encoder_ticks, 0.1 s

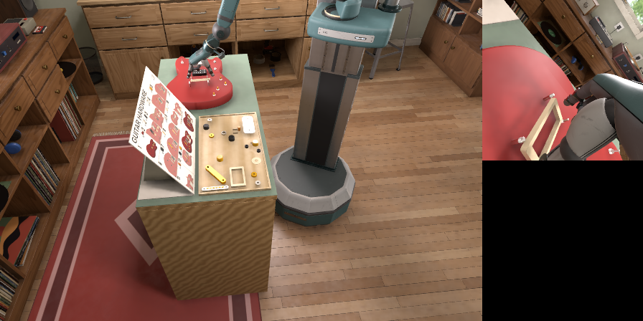R joints 70 59 100 -17 -13, 270 -546 945, -11 -7 -99, 51 -86 0, 69, tips 15 -12 123, 15 101 125, 6 44 74. Torso joints 844. Base. Camera 1381 177 1728, -63 -30 -72, -41 91 -2
2841,2717,3191,1853,1905,69,15,-12,123,15,101,125,6,44,74,844,0,0,2048

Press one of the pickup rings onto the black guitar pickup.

2840,2727,3184,1851,1905,70,16,-12,123,15,105,124,6,44,74,844,0,0,2048
